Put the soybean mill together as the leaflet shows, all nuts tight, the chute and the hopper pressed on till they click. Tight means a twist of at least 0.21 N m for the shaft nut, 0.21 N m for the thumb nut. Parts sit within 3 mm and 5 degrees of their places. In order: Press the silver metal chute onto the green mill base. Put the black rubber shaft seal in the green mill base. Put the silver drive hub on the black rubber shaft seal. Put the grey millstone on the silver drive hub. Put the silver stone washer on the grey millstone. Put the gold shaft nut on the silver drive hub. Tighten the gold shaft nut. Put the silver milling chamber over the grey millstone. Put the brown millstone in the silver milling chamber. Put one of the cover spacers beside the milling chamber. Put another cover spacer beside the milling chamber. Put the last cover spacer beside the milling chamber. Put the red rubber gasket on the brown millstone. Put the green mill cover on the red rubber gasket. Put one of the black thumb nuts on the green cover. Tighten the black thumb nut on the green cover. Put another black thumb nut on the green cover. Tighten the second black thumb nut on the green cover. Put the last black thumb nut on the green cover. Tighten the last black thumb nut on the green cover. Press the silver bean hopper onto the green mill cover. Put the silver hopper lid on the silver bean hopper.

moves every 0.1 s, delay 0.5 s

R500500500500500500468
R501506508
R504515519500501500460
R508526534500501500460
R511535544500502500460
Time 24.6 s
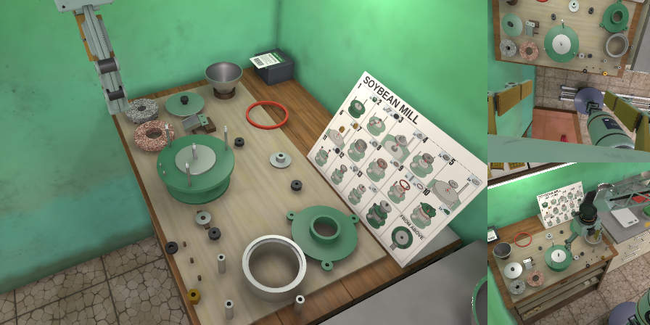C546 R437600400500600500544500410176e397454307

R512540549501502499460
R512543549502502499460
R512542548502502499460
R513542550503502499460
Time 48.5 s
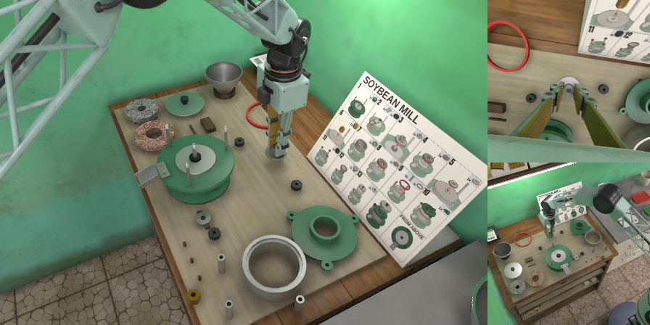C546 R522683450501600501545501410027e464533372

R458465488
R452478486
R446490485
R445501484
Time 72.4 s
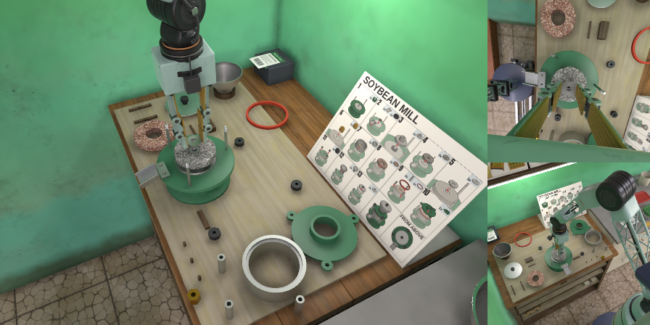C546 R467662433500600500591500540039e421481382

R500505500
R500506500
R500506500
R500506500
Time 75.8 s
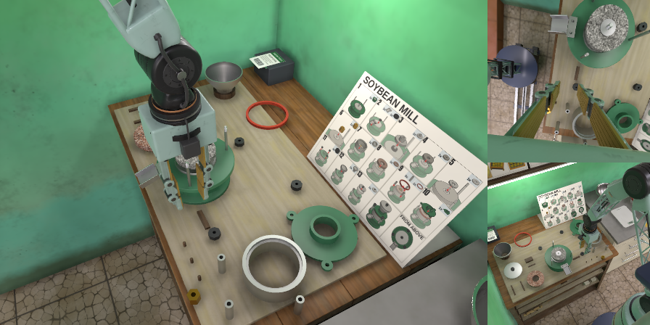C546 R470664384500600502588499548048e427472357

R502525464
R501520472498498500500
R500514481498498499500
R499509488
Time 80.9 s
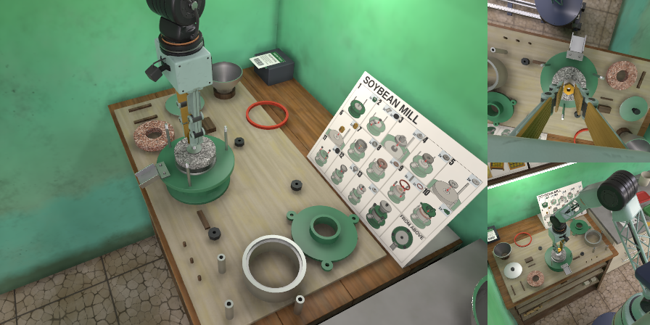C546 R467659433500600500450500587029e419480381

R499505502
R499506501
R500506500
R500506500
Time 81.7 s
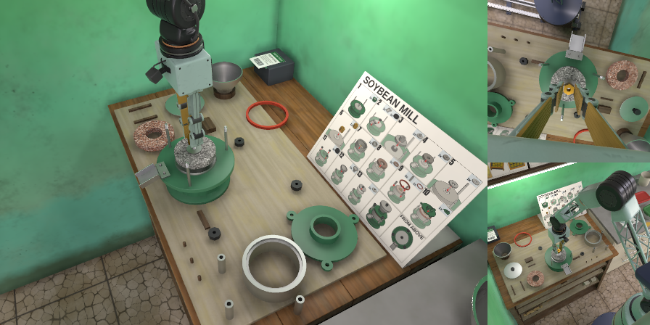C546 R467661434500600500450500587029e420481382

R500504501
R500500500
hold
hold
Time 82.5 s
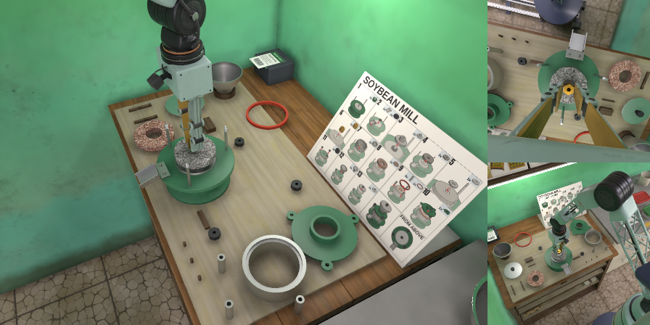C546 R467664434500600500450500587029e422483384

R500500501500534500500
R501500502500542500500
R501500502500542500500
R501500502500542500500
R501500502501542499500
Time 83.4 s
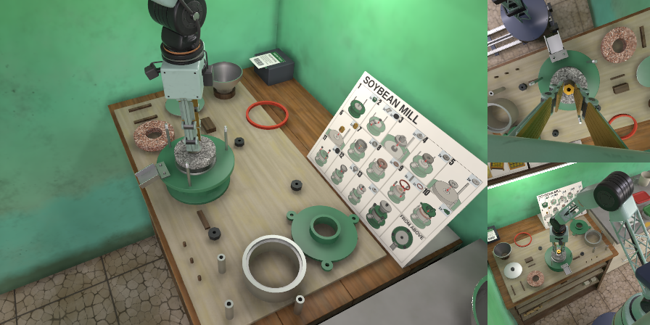C546 R467664434500600500510500600029e422483384

R501500501501542499500
R502500501500542499500
R502501501501542500500
R502501501501542500500
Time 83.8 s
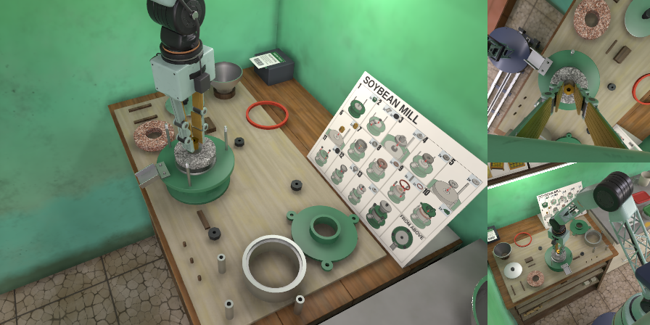C546 R467664433500600499565501576029e422483384

R502501501501542499500
R502501501500542499500
R502501501500541500500
R501501500501542500500
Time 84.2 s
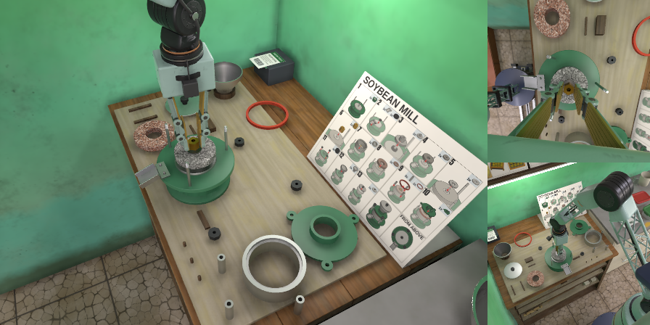C546 R467664433500600499597500525029e422483384

R501501500500542499500
R501501500500542499500
R501501500500542500500
R501501499500542500500
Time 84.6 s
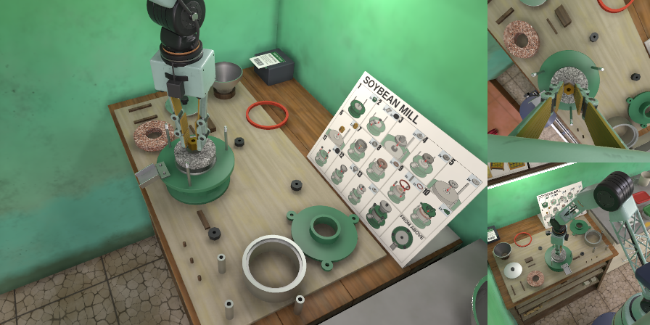C546 R467664433500600500593500464029e422483384

R500501499500542500500
R500501499500542500500
R500501499500542500500
R500501499500542500500
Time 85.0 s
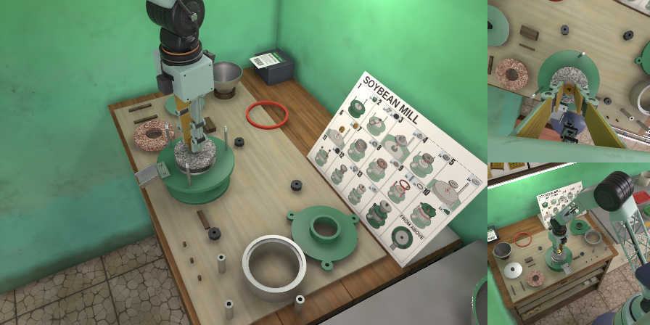C546 R467664433500600500556500417029e422482384

R500501499500542500500
R499501499500542500500
R499501499500542500500
R499501499500541500500
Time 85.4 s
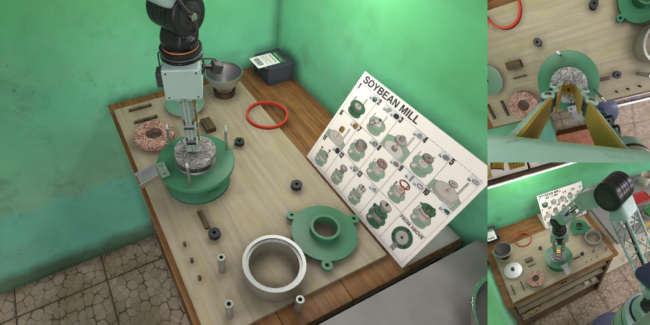C546 R467664434500600500498500400029e422483384

R499501499500541500500
R499501499501542500500
R499501500501542500500
R499501500500542500500
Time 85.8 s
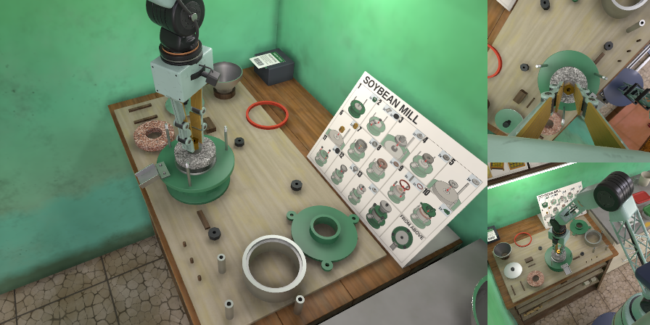C546 R467664434500600500441500419029e422483384

R499501501499542500500
R499501501500542500500
R499501501502542500500
R500501501502537500514
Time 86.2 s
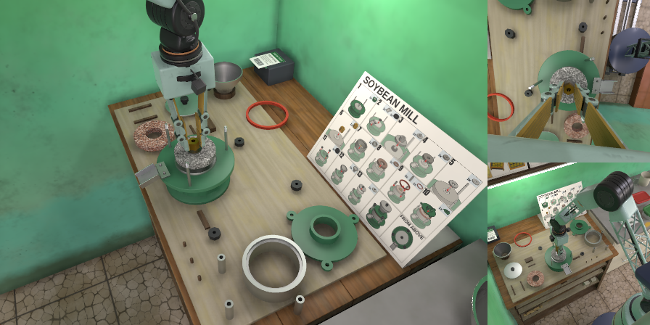C546 R467664434500600501405501468029e422483384

R500501501500522501509
R499500501500508501500
hold
R500499499500500500500
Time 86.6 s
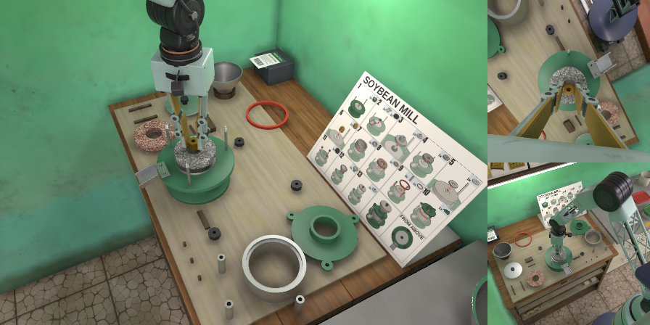C546 R467665434501600500404501528029e421483385

hold
hold
R500500500500500500506
hold
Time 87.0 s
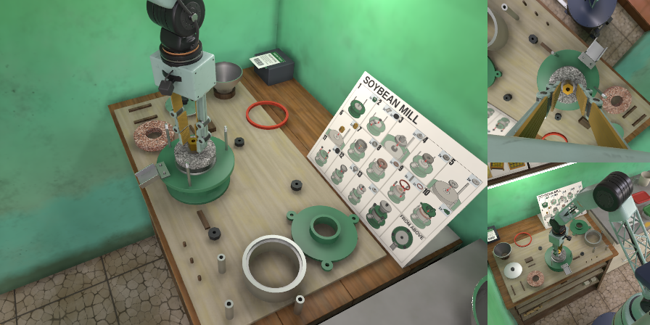C546 R467665434500600500415500553043e422483384

hold
hold
R500500500500483500500
R500500500500467500500
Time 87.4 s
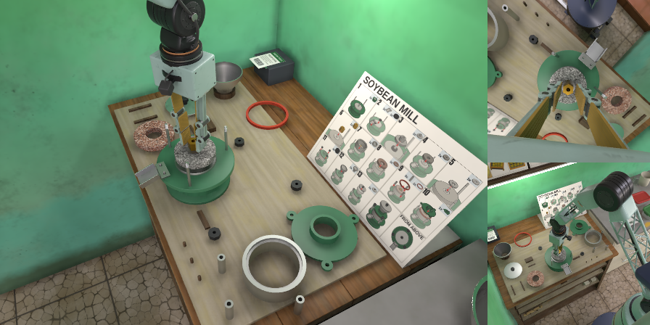C546 R467665434500600500415500553038e422483384

R500500500500459500500
R500500500500459500500
R500500500500459500500
R500500500500460500500
R500500500500459500500
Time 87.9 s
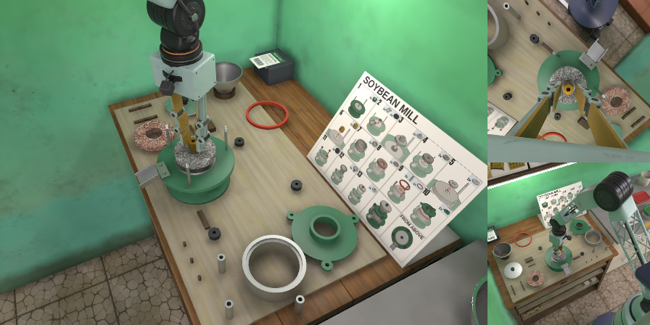C546 R467665434500600500411500546039e422483384

R500500500500459500500
R500500500500459500500
R500500500500460500500
R500500500500460500500
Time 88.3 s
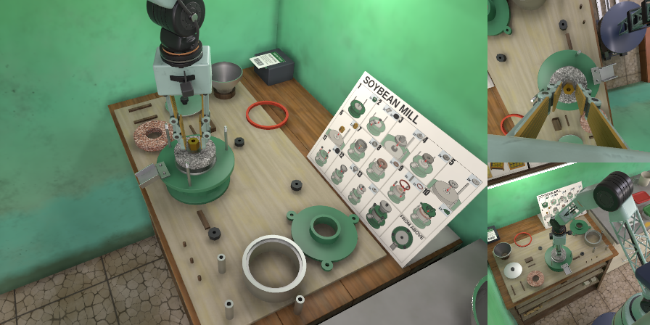C546 R467665434500600500401500487039e422483384

R500500500500460500500
R500500500500459500500
R500500500500459500500
R500500500500460500500
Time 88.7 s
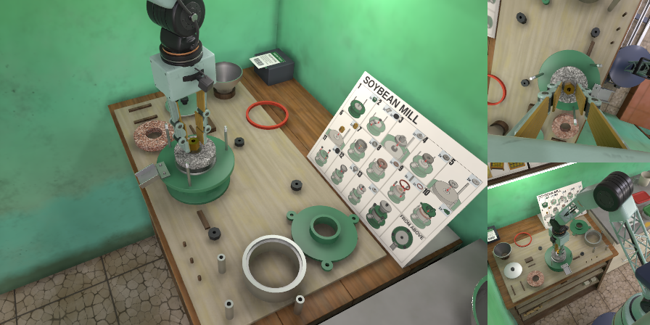C546 R467665434500600500426500433039e422483384

R500500500500459500500
R500500500500459500500
R500500500500458500500
R500500500500458499500
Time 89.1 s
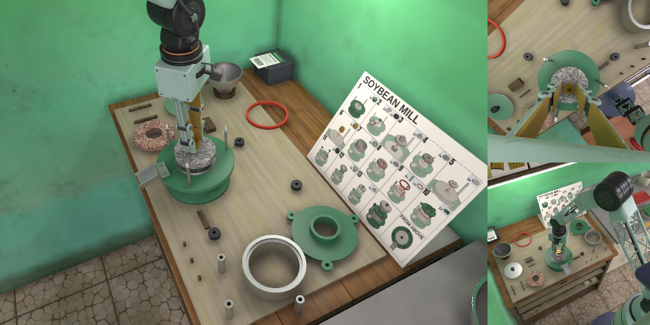C546 R467665434500600500477500403039e422483384

R500500500500459499500
R500500500499460500500
R500500500499459500500
R500500500500459500500
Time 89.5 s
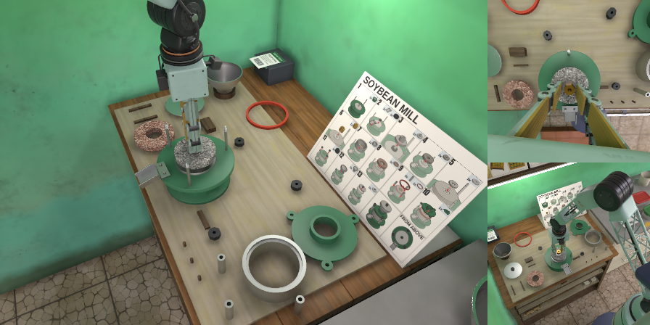C546 R467665434500600500536500407039e422483384

R500500500500460500500
R501500500500460500500
R500501500500459500500
R500500499500459500500
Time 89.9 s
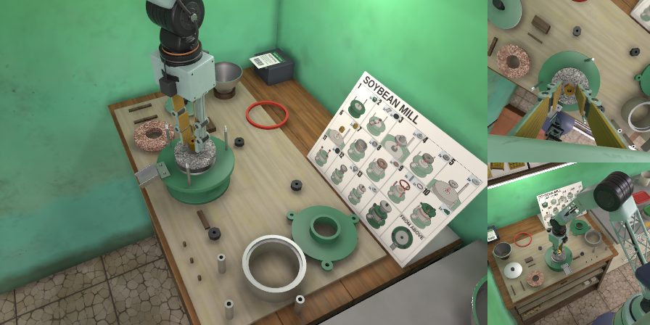C546 R467665434500600500583500444039e422483384

R500500500500460500500
R500500500500460500500
R500499500500460500500
R500499500500459500500
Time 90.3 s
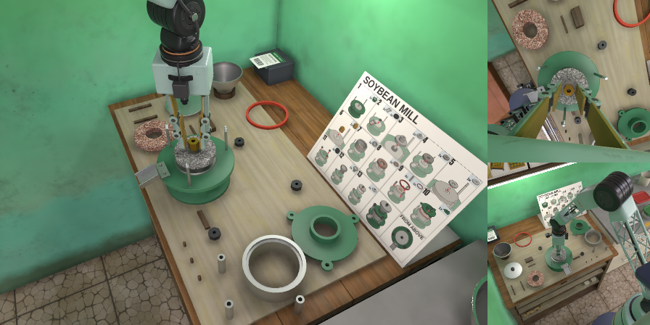C546 R467665434500600500600500501039e422483384

R500500500500459500500
R500501500500460500500
R501501500500460500500
R500500500500460500500
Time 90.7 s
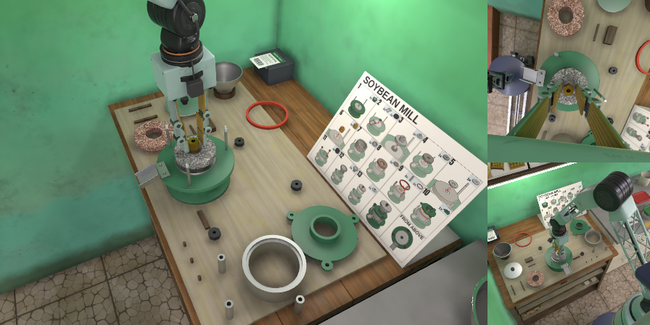C546 R467665434500600500582500558039e422483384

R500499499500460500475
R500500500500470500500
R500500500500486500500
hold
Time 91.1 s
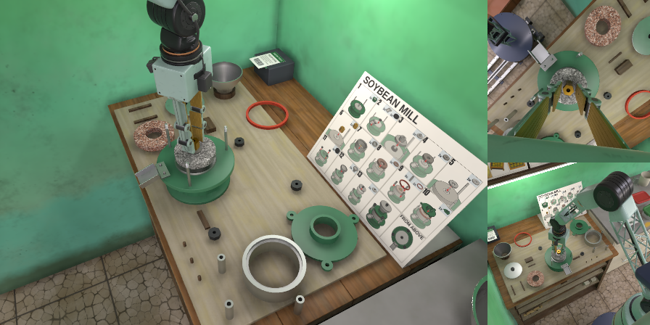C546 R467665434500600500534500594039e422483384

hold
hold
hold
R500500500500517500500
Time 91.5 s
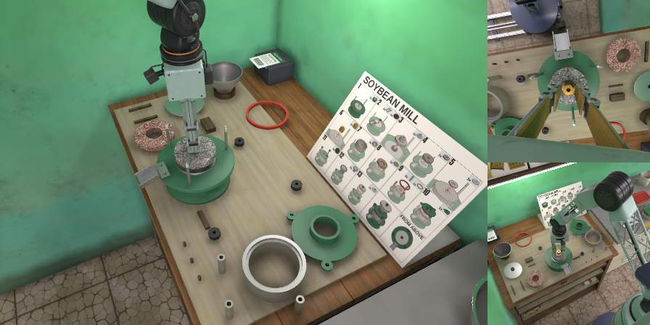C546 R467665434500600500481500598030e422483384

R500500500500535500500
R500500500500543500500
R500500501500542500500
R500500500500542500500
R500500500500542500500
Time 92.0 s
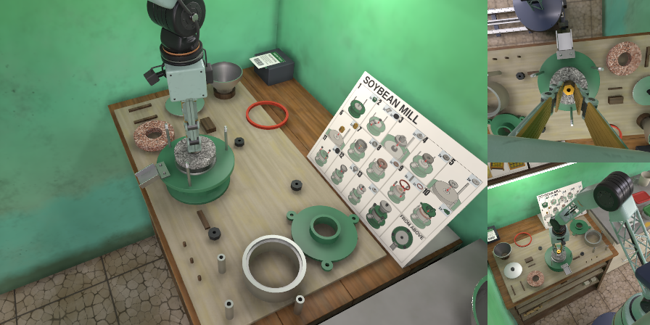C546 R467665434500600500478500598029e422483384

R500500500500542500500
R500500500500542500500
R500500500500542500500
R500500500500543500500
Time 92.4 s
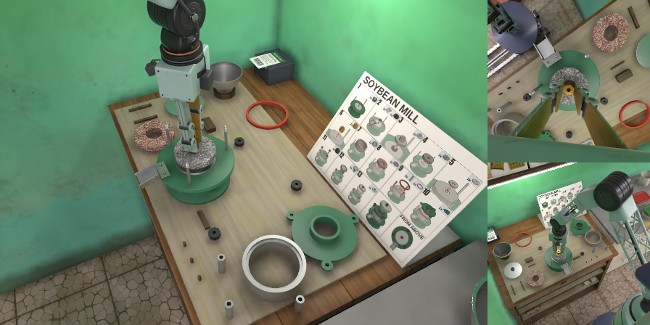C546 R467665434500600500533500594029e422483384

R500500501500542500500
R500500501500541500500
R500500500500541500500
R500500500501541500500
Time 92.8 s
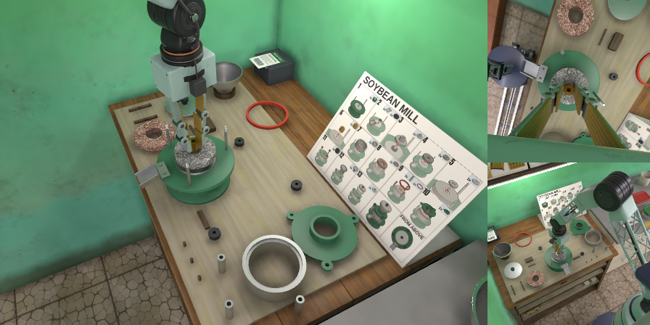C546 R467665433500600500582500557029e422483384

R500500500501542500500
R500500501500542500500
R500500501499542500500
R500500501500542500500
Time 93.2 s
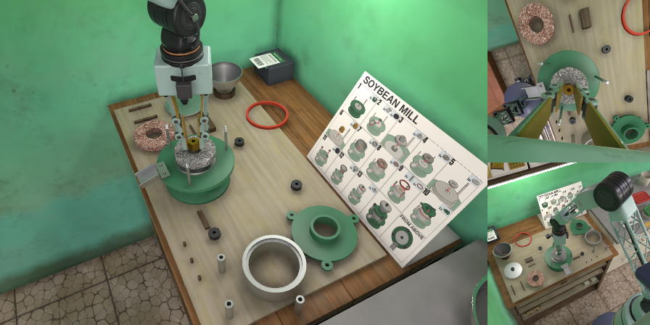C546 R467665433500600499600500499029e422483384

R500500500501542500500
R500500500501542500500
R500500501500542500500
R500500501500542500500
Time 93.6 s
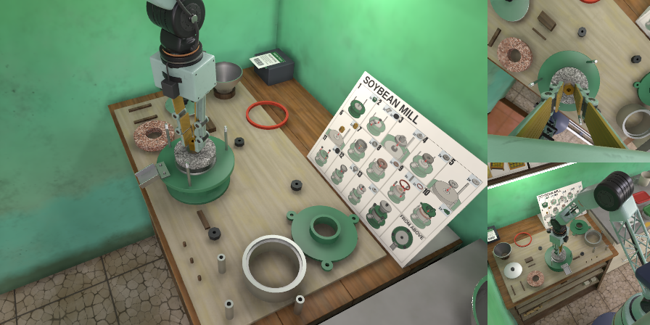C546 R467665433500600500581500441029e422483384

R500500501500541500500
R500500500500541501500
R500501500501542500500
R500501500501542500500
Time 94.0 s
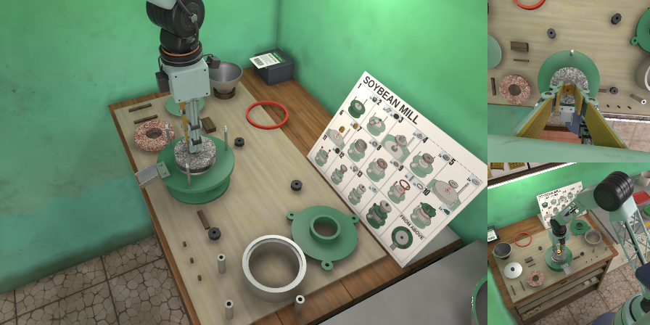C546 R467665434500600500531500405029e422483384

R500501501500542500500
R500501501500542500500
R500501501500542500500
R500501500501543500500
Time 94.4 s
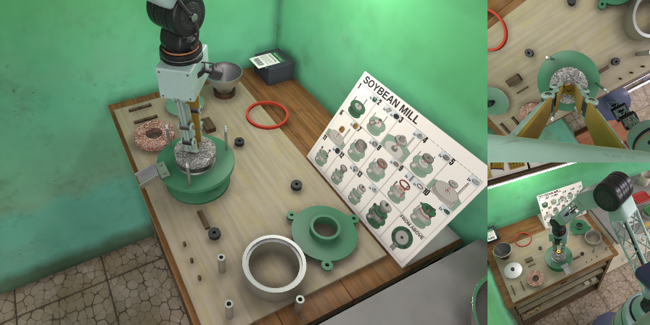C546 R467665434500600500471500404029e422483384

R500500500501542500500
R500500501501541500500
R500500501500541500500
R500500501500541500500
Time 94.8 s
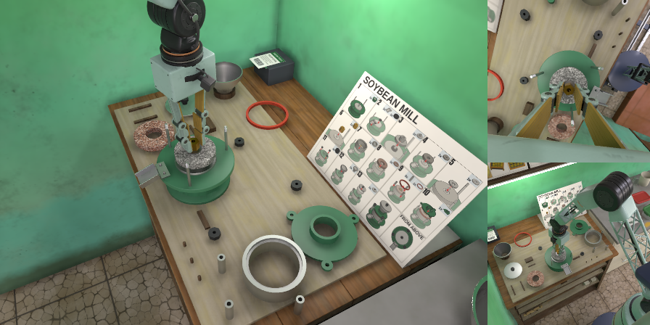C546 R467665434500600500420500440029e422483384

R500500501500541500514
R500500501500530500509
R500500500501514500500
hold
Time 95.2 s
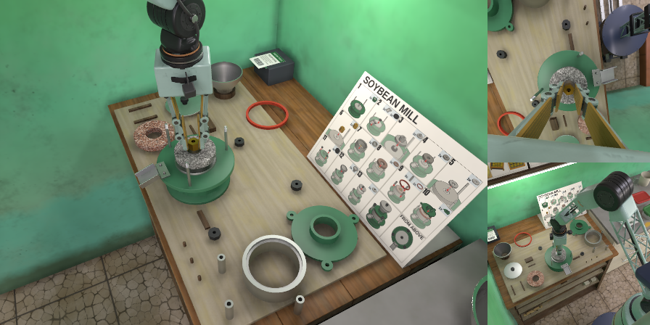C546 R467665434500600500400500497029e422483384

R500500499500500500500
hold
hold
hold
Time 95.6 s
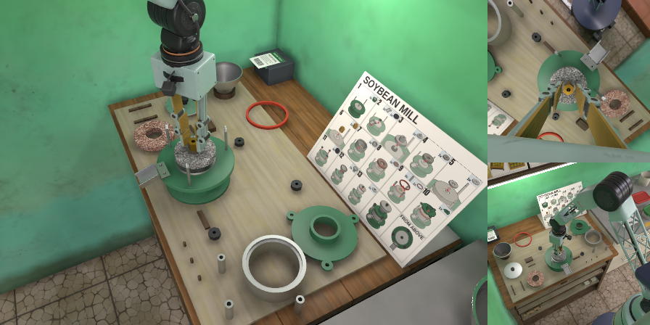C546 R467665434500600500414500550040e422483385

hold
R500500500500483500500
R500500500500467500500
R500500500500459500500
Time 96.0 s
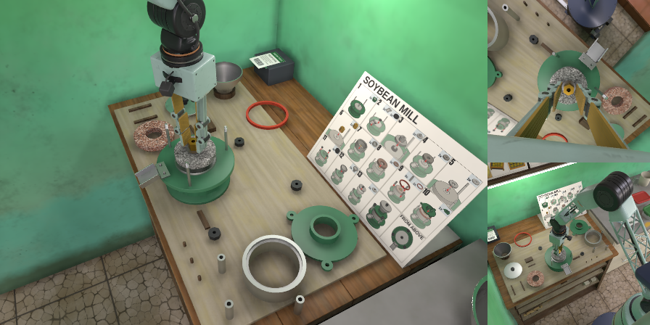C546 R467665434500600500415500553038e422483384

R500500500500458500500
R500500501500458500500
R500500500500458500500
R500500500500459500500
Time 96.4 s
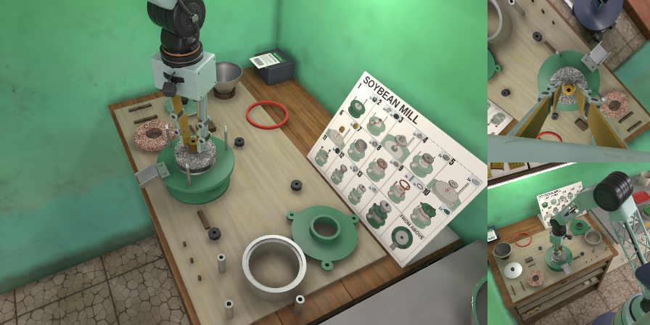C546 R467665434500600500408500539038e422483384

R500499500500459500500
R500499500500459500500
R500500500500460500500
R500500500500460500500
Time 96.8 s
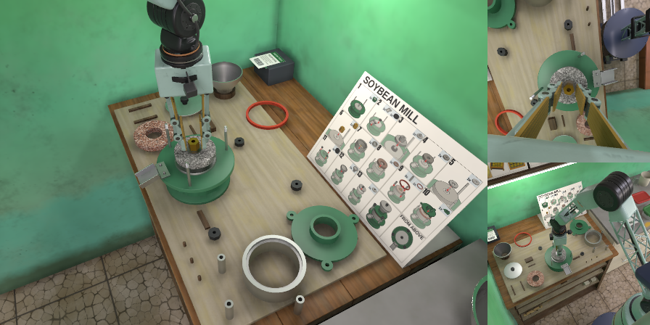C546 R467665434500600500402500478038e422483384

R500500500500459500500
R500500500500459500500
R500500500500460500500
R500500500500460500500
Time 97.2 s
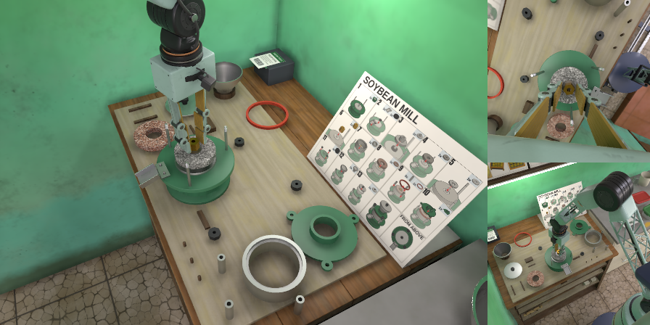C546 R467665434500600500432500426038e422483384

R500500499500459500500
R500500500500458500500
R500500500500458500500
R500500500499458500500
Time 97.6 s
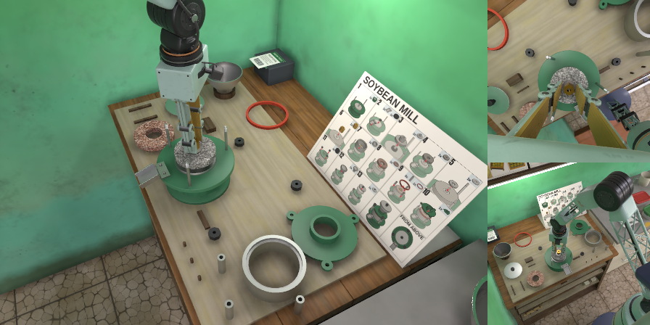C546 R467665434500600500486500401038e422483384

R500500500500458499500
R500501501500458500500
R500500500500459500500
R500500500500459500500
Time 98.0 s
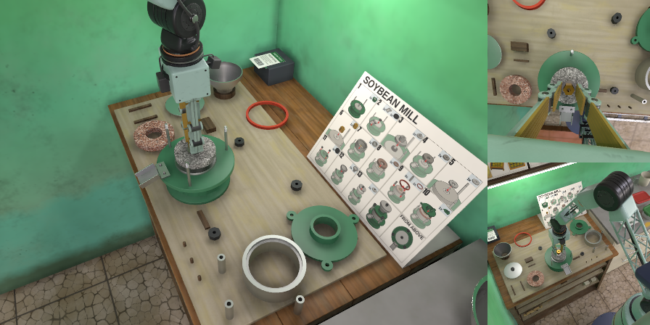C546 R467665434500600500545501411038e422483384

R500500500500460500500
R500500500500459500500
R501501500500459500500
R500500499500459500500
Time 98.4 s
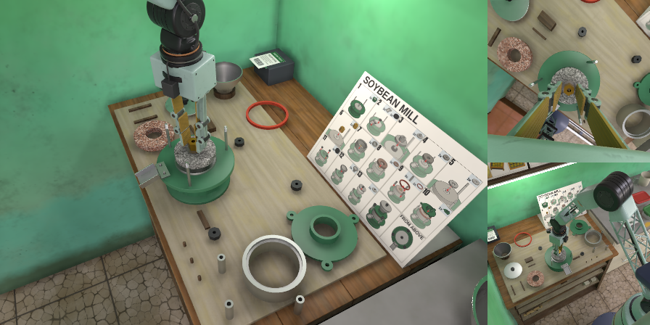C546 R467665434500600500589500454038e422483384

R500500500500459500500
R500500501500459500500
R500499500500459499500
R500500500500459499500
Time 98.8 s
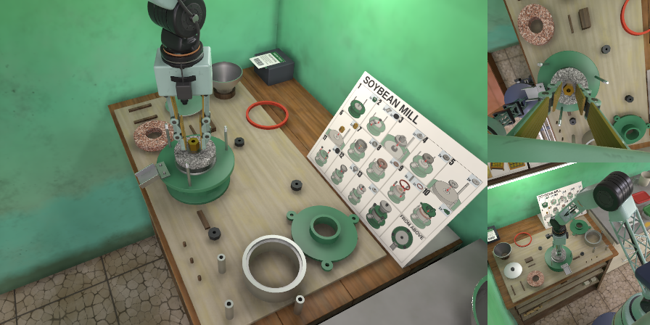C546 R467665434500600500598500520038e422483384

R499500500500459500500
R500500500500458500500
R500500500500458500500
R500500500500459500500
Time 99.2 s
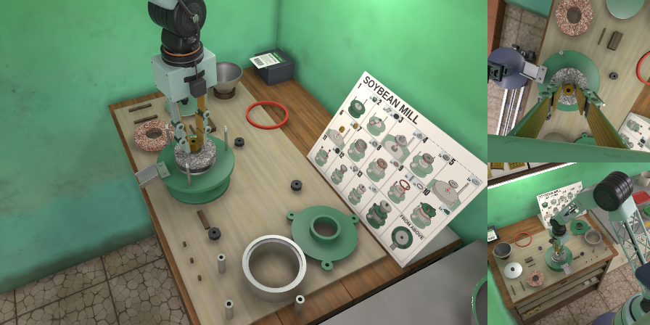C546 R467665434500600500574500567038e422483384

R500501500500463500475
R500500500500477500500
R500499500500491500500
hold
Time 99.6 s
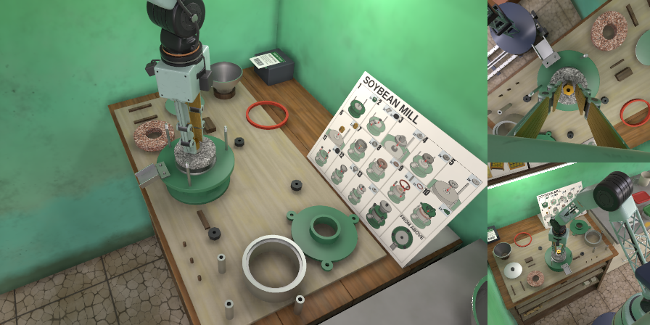C546 R467665434501600500521500598038e422483384

hold
hold
hold
R500500501500517500500
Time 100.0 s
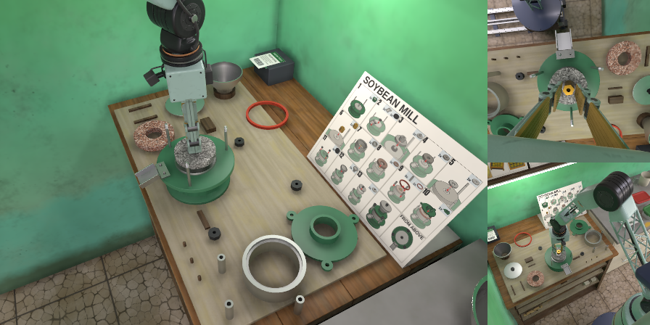C546 R467665434500600500478500597031e422483384

R500500501500534500500
R500500501500541500500
R500500501500541500500
R500500501500542500500
R500500501500542500500
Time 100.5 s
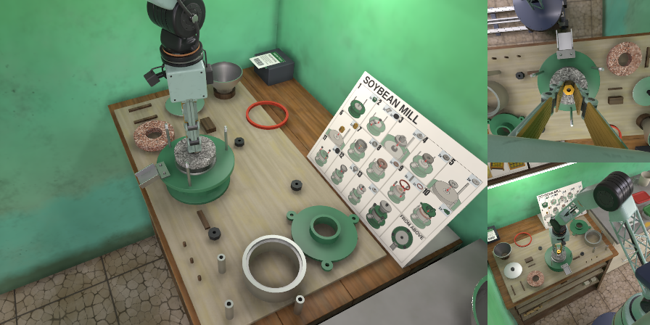C546 R467665434500600500479500598028e422483384

R500500501501542500500
R500500501501541500500
R500500501500541500500
R500500501500542500500
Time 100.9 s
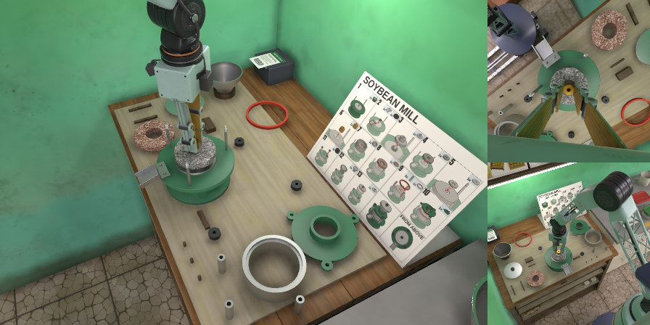C546 R467665434500600500537500593027e422483384

R500500501501543500500
R500499501501543500500
R500499501501542500500
R500500501500542500500
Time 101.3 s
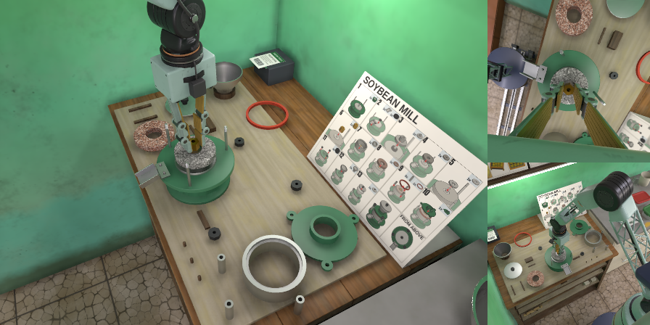C546 R467665433500600500583500556027e422483384

R500500501500542500500
R500500501500542500500
R500500501501541500500
R500500501501541500500
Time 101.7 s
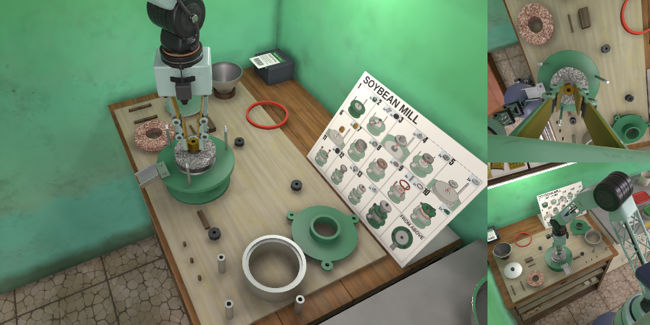C546 R467665433500600500600500497027e422483384

R500500501501541500500
R500500501500541500500
R500500501500541500500
R500500501501541500500
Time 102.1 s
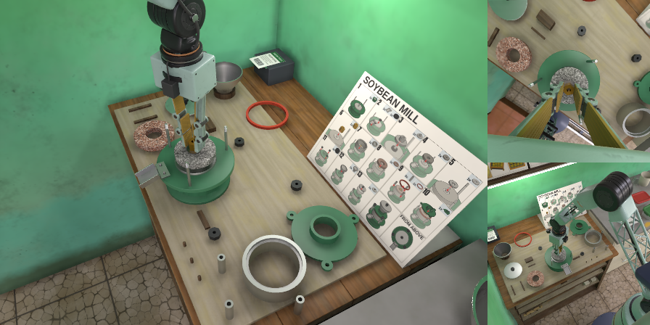C546 R467665433500600499580500440027e422483385

R501500501501541500500
R501500501500541500500
R501500500500541500500
R500500500501541499500
